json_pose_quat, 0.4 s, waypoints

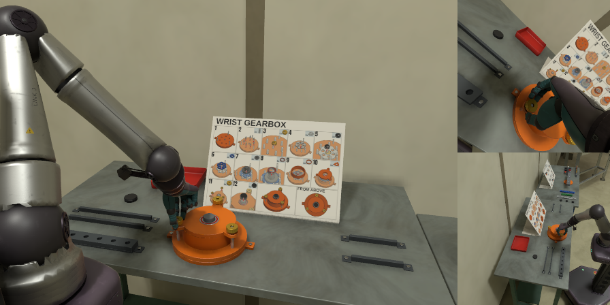R 429 -67 86, 0 0 -100, 99 16 0, 31, tips 13 23 124, 24 70 125, 6 69 125, -9 40 61, -21 39 56. Base. Camera -298 -445 586, 89 29 -36, 30 -95 -1
{"arm": {"position": [0.429, -0.067, 0.086], "rotation": [0.000, 0.648, 0.762, 0.000], "gripper": 0.031, "thumb": [0.013, 0.023, 0.124], "index": [0.024, 0.070, 0.125], "middle": [0.006, 0.069, 0.125], "ring": [-0.009, 0.040, 0.061], "little": [-0.021, 0.039, 0.056]}, "base": [0.000, 0.000, 0.000]}

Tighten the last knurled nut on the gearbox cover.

{"arm": {"position": [0.430, -0.066, 0.086], "rotation": [0.000, 0.387, 0.922, 0.000], "thumb": [0.015, 0.023, 0.125], "middle": [0.006, 0.070, 0.125], "ring": [-0.010, 0.040, 0.066], "little": [-0.022, 0.039, 0.059]}}
